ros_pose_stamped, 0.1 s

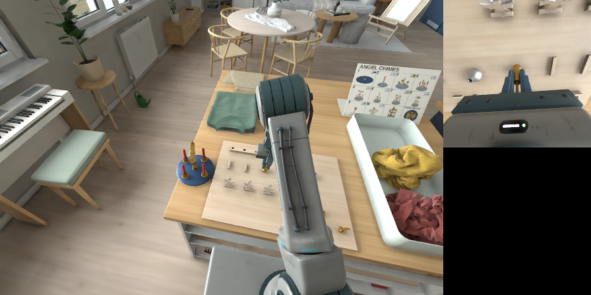R 572 58 51, -1 0 -100, 1 100 0, 11. Base. Head 10 48. Camera 1 164 783, 66 12 -74, 17 -99 0
pose: {position: {x: 0.5718, y: 0.0577, z: 0.0509}, orientation: {x: -0.004, y: -1.000, z: -0.002, w: 0.003}}
gripper: {position: 0.0113}
base: {forward: 0.0000, left: 0.0000, turn_left: 0.000}
head: {pan: 0.173, tilt: 0.839}

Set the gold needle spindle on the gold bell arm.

pose: {position: {x: 0.5718, y: 0.0583, z: 0.0613}, orientation: {x: -0.004, y: -1.000, z: -0.002, w: 0.003}}
gripper: {position: 0.0000}
